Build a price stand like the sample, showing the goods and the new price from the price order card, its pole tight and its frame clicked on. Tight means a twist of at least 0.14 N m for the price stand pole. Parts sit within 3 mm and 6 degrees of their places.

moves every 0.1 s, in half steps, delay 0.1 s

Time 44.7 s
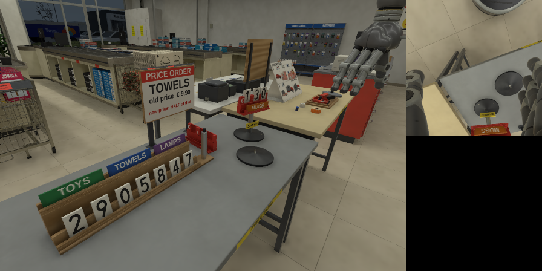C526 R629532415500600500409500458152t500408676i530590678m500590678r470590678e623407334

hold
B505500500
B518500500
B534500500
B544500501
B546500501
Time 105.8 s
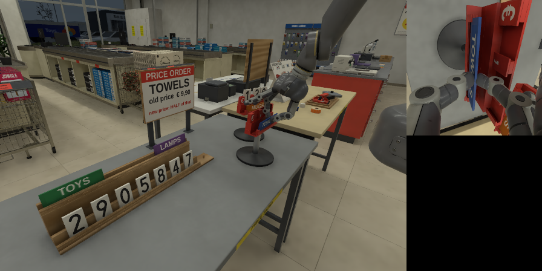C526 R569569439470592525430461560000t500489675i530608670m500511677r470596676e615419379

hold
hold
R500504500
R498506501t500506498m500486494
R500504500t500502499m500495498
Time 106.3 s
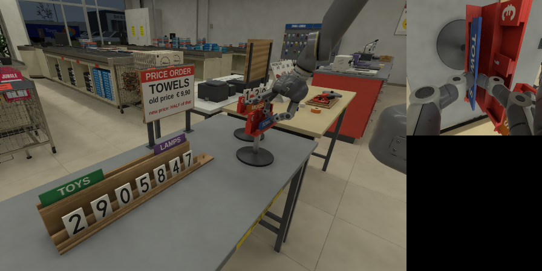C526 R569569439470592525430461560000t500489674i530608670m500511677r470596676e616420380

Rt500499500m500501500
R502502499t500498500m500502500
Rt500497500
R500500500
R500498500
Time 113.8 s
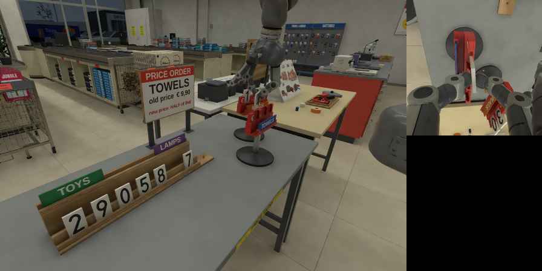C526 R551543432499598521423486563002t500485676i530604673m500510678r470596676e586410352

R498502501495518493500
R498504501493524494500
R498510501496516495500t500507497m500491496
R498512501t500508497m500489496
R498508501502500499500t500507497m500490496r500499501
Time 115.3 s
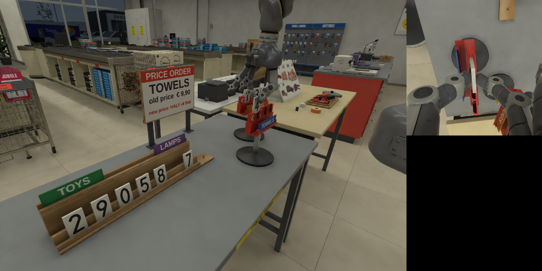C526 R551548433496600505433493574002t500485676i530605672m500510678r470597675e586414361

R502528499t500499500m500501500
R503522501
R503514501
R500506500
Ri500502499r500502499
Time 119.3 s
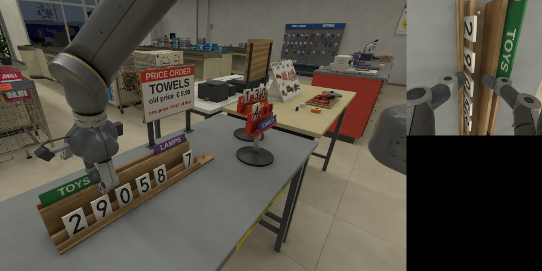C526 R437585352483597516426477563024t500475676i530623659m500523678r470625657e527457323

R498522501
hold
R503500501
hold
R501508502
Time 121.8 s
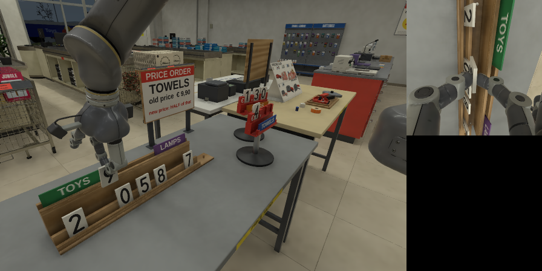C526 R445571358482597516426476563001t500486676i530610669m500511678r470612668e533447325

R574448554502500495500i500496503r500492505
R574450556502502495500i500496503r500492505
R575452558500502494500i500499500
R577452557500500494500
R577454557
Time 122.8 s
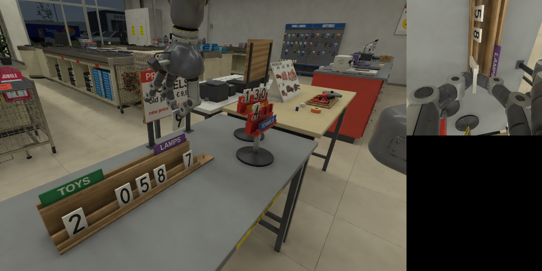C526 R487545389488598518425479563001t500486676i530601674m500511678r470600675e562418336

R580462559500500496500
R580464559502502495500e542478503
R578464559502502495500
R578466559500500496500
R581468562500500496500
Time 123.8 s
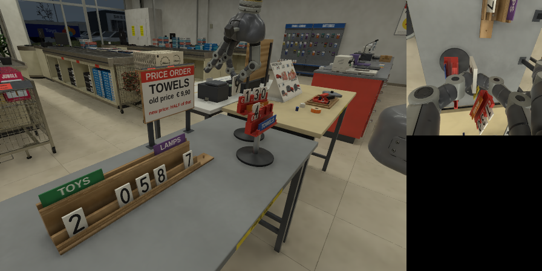C526 R531527422494598519424483563001t500486676i530601675m500511678r470600675e586407342

R583494561501502497500
R581504562500502496500
R580520560502500495500
R572536555502500495500
R555554540
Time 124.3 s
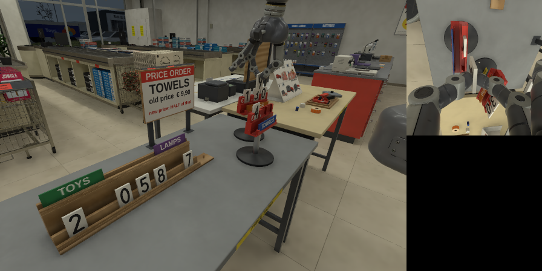C526 R554529438498598520424485563001t500486676i530601675m500511678r470600675e591407348

R536562526501500497500
R519558514
R509544505
R504522500502502499500
hold
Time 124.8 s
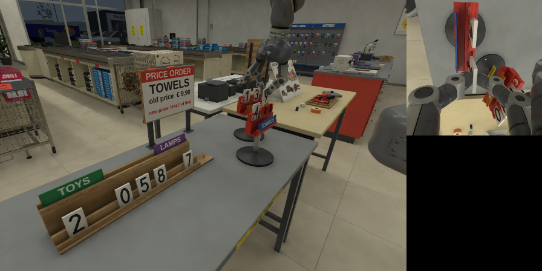C526 R562543444500598520424487563001t500486675i530601675m500511678r470600675e587412358

hold
hold
R497510499499498498500
R497518499
R496514500e484506502
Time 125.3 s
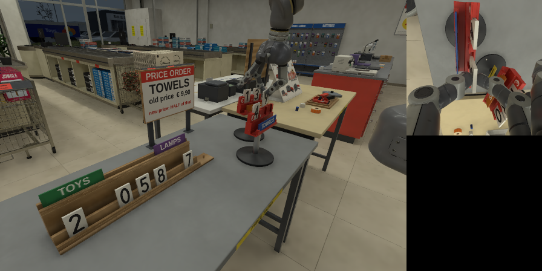C526 R561544443500598520423487563001t500486675i530601675m500511678r470600675e586412358

R494506502e487504501
R494502500
hold
R497500497499500503500
R496500495495500504500
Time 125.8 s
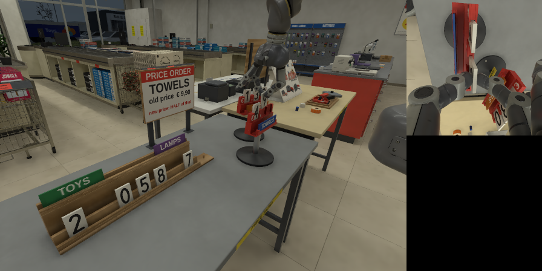C526 R560546444500598520424487563001t500486675i530601675m500511678r470600675e584413359

R503502503487500510500
R511506511483500516500
R512512513484500515500
R507516508489500511500t500508497i500506497m500487495
R503524501t500503499i500502499m500496498
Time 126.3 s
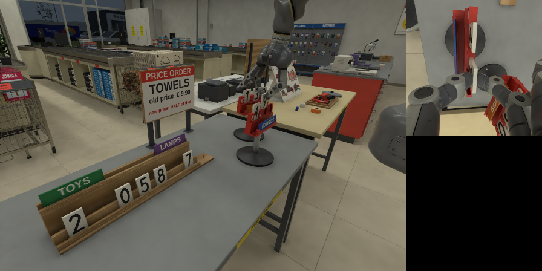C526 R561548445491599509425487565001t500486675i530601674m500511678r470600675e589415365

R502530499t500499500i500499500m500501500
R503526501i500497502
R503516501m500499500
R502508499i500497502
Ri500504498m500499500r500505497
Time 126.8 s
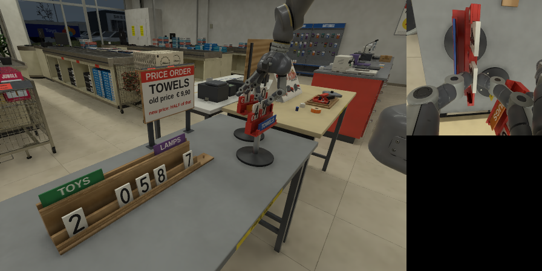C526 R562554445489599508425487565005t500485676i530602674m500513678r470600675e589418370

Rm500499499
Rr500504498
Rt500497499m500503499
R500498500t500490499i500509494m500510499r500509494
R500492500t500488500i500515489m500512500r500512492
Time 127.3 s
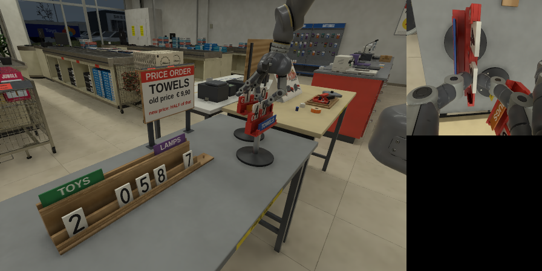C526 R562554445489599508425487565007t500484675i530603673m500514677r470605672e589418370

R500472500t500492501i500512492m500508501r500515489
R494454496t500497501i500515488m500503501r500511491
R470452480
R444462462i500507494m500499500r500505496
R423482449501500502500i500505496r500509492
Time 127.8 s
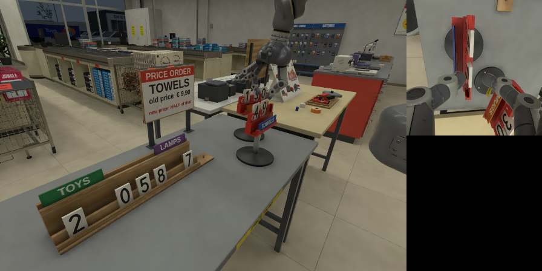C526 R557545442489599508425486565025t500475676i530621660m500523678r470617664e590414365

R416498446503500501500
R415508444r500505496
R413512444501500502500r500504497
R415516444r500502498
R417516443501500504500
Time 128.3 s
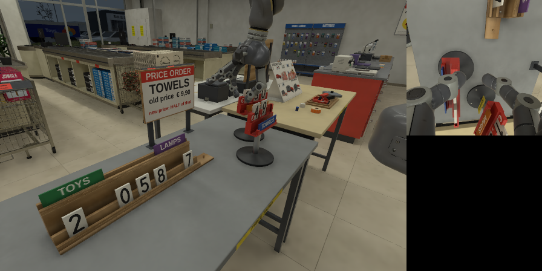C526 R534545427488599510425485565024t500475676i530625657m500523678r470625657e583413357

R415518444503498503500
R416522446r500502498
R416526446501500502500
R417526445501500504500e452518476
R419526444
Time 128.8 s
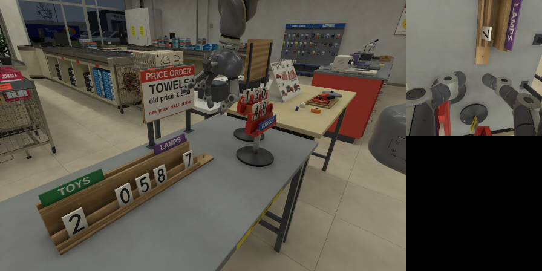C526 R511551412486598511425483564024t500475676i530625657m500523678r470623659e572416352

R417526445503500503500
R418530447
R420534446501500504500
R420536446
R420538446503498503500
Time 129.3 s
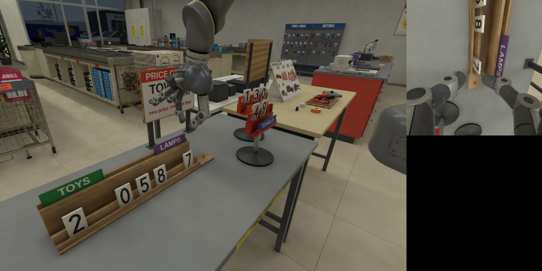C526 R488560397485598513426480564024t500475676i530625657m500523678r470623659e558423345

R422540450
R423544449501500504500
R427550452501500504500
R432556454503500503500
R440562459
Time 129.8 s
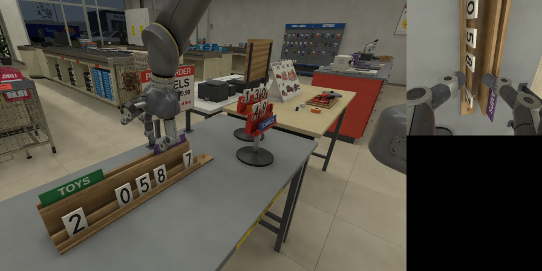C526 R467572383483598514426478563024t500475676i530625657m500523678r470623659e543436338

R452568467501500504500
R472566483
R491556495
R499530498
R502508499
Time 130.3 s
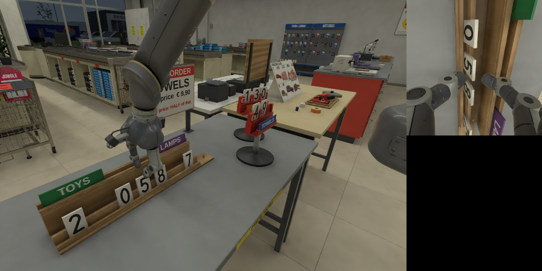C526 R458589377483597516426477563024t500475676i530625657m500523678r470623659e532451334

R503500501
hold
hold
hold
R501522502
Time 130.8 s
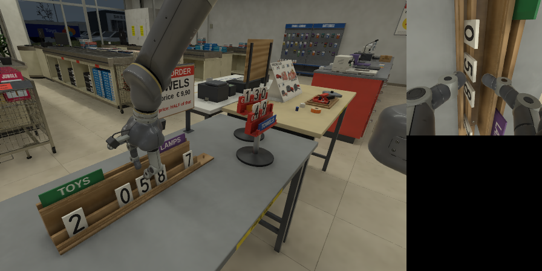C526 R458589377482597516426476563024t500475676i530625657m500523678r470623659e532451335

R500544504501498502500
R501542502
R501522497t500505500m500496500r500502498
R505506496t500506500m500495500
R502504499m500495500
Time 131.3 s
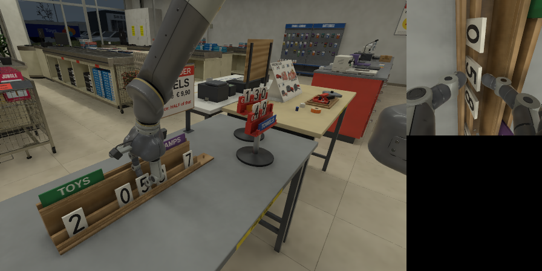C526 R458597377481597516426475563021t500477676i530625657m500521678r470622659e530456336

R500502500t500506500m500495500
Rt500506500m500495500
Rt500506500m500495500
R500496500t500506500m500495500
Rt500506500m500495500
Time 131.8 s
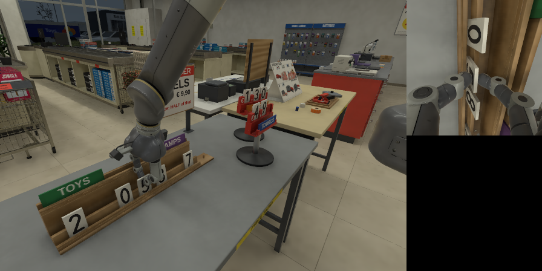C526 R458597377481597516426475563007t500484676i530625657m500514678r470622660e530456336

R500494500t500503499m500496499
R500474500t500506497i500497503m500489495r500500499
R500450500t500510495i500493506m500483492r500496503
R500426500t500511494i500492506m500482491r500493506
R505410502t500512495i500492506m500482492r500493505
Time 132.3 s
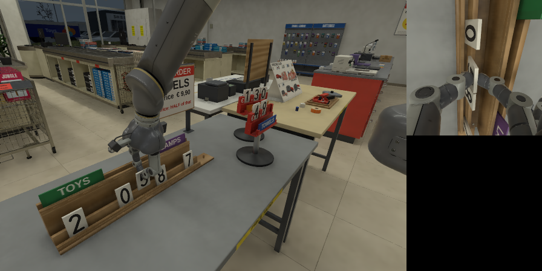C526 R458592377481597516426475563002t500487676i530622659m500512678r470618663e531452335

R526410517501500497500i500492506r500495504
R548418534500502496500i500492505r500496503
R562426546500502496500i500492505r500494504
R569432548500500496500i500492505r500497502
R571436549500500496500i500492505e549448508
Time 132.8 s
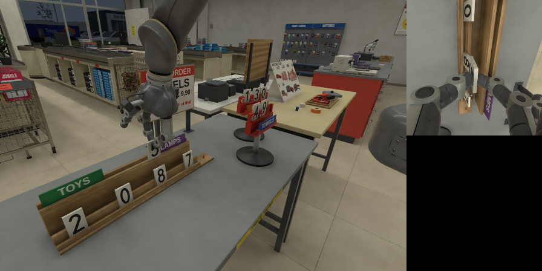C526 R469567384482597517426476563001t500487676i530608669m500512677r470608670e543435336

R571436549500500494500i500492505r500499501e550454506
R572438551i500492504e552456511
R573440553502502495500e552458511
R575442552502502495500i500496502r500501499e552462511
R574444550i500497501e551466510
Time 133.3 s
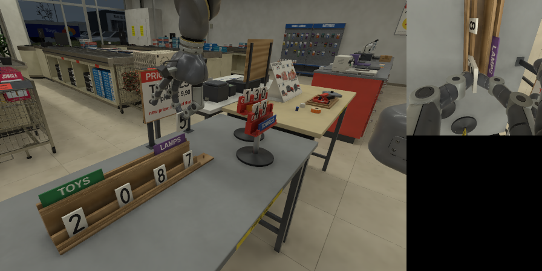C526 R489550398486597518425478563001t500487676i530597675m500512677r470606671e558421338

R575444552500500496500e551470510
R576446554500500494500r500497501
R578448555500502494500r500495503
R576450554500502496500
R576452554502500495500r500494503
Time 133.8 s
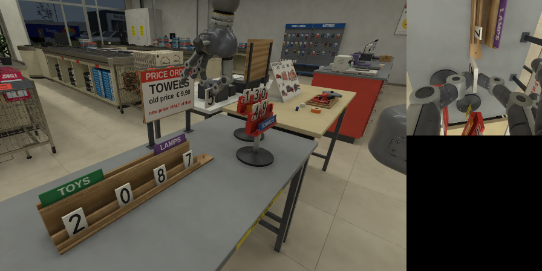C526 R510535412489598518425480563001t500487676i530595676m500512677r470604672e573412341

R578454555r500497502
R581456556500502496500
R583460557500502496500m500483493r500498501
R583464557500500496500r500500499
R583470557500500496500
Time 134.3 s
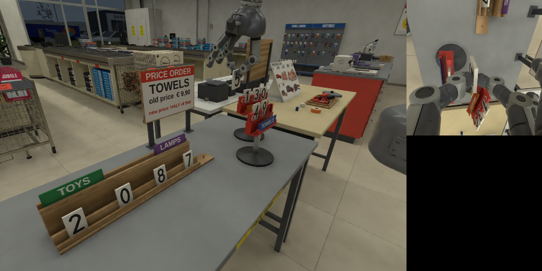C526 R532523427492598519425482563001t500487676i530595676m500512678r470599675e585407342

R584478559502500495500r500499500
R585486561r500496502
R585498561500502496500
R584514559500502496500
R577540551500500496500
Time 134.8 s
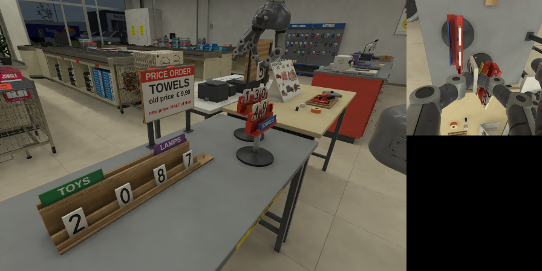C526 R556519444496598520424484563001t500487676i530595676m500512678r470597676e591407347

R565560545502500495500e484520541
R545574531e476524542
R526580517503502497500
R514572507
R506554504
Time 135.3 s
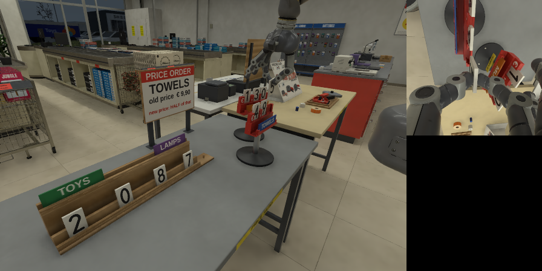C526 R569537453499598520424486564001t500487676i530595676m500512678r470596676e587412358

R500530500502500499500
R499510498
hold
hold
R503502501
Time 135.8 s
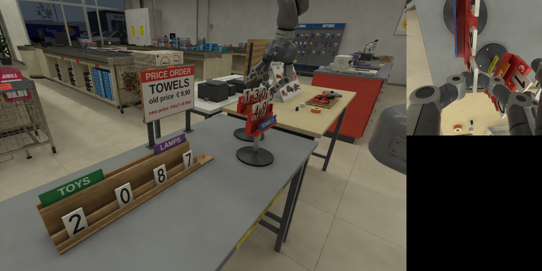C526 R569543453500598521424486563001t500487676i530595676m500512678r470596676e585415362

R502506499500498500500
R501512497
R499512498
R498510501
R497506503
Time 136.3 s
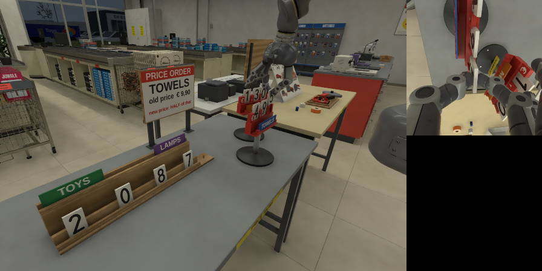C526 R570545453500598521423486563001t500487676i530595676m500512678r470596676e585415363

R494502502
R495500498
R496500495499500503500
R497500497495500504500
R504502505487500510500
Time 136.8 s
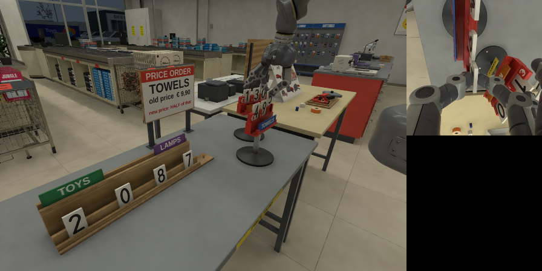C526 R568546453499598520424486563001t500487676i530595676m500512678r470596676e584416363

R511506511483500516500
R511512511484500515500
R509516505489500511500t500509496m500487494r500499500
R503524503t500503499m500495499
R503530501t500499500m500501500r500501500
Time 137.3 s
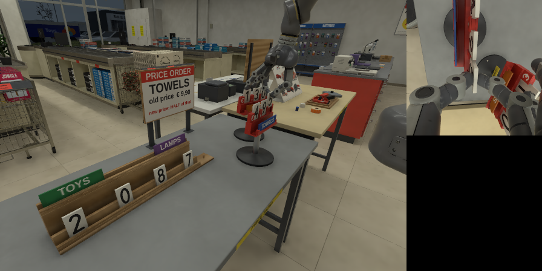C526 R570549454489599508425486565001t500487676i530595676m500512678r470595676e590419371

R503526501r500501500
R502516499
hold
hold
R500500500
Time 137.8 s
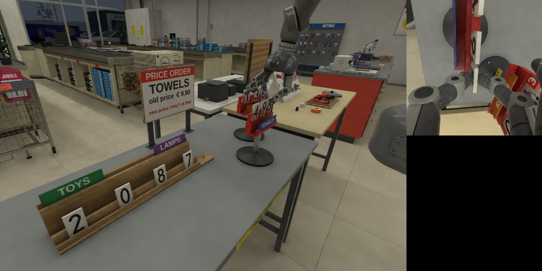C526 R570554454488599508425486565005t500485676i530595676m500514678r470596676e590421374

hold
Rt500497499m500503499
Rt500489499i500514493m500510499r500514492
R499494498t500487499i500520489m500512499r500517490
R499470492t500491500i500522486m500507500r500516490
R495444483i500516489m500503501r500515489
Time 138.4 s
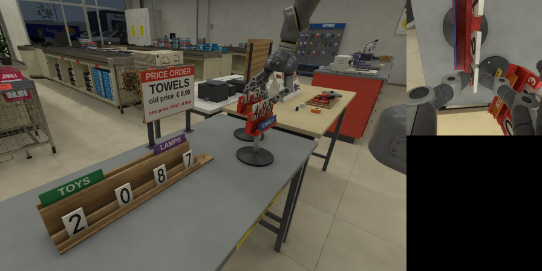C526 R570554454488599508425486565014t500481675i530601673m500519677r470602673e590420374

R489432461t500490501i500511491m500509501r500513490
R485434441t500482501i500507494m500517501r500510492
R481444432t500479500m500520500
R481456430i500505496m500515500
R484470438r500501499
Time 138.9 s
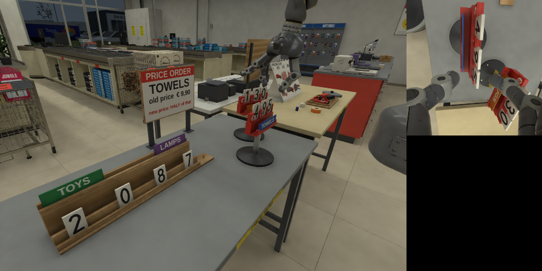C526 R567537443488599509425485564053t500461676i530620661m500538678r470623658e594410359

R486480450t500496500
R491490471i500501499
hold
hold
hold
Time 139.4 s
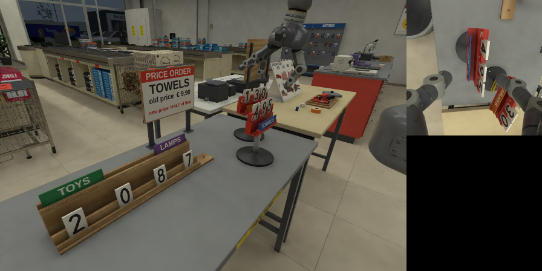C526 R564532432488599509425485565069t500452676i530625657m500545678r470624657e597406349

hold
hold
hold
hold
hold
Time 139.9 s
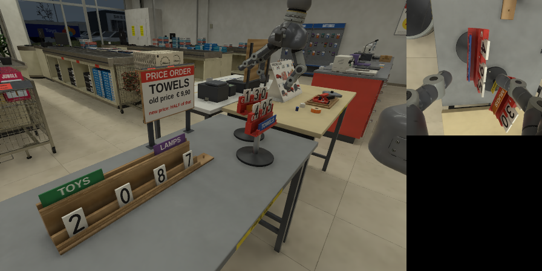C526 R564532432488599508425486565069t500452676i530625657m500545678r470624657e597406349

hold
hold
hold
hold
hold
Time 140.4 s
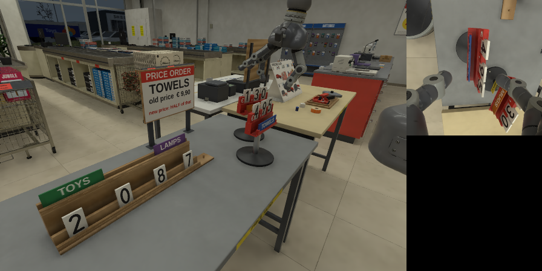C526 R564532432488599508425486565069t500452676i530625657m500545678r470624657e597406350

done
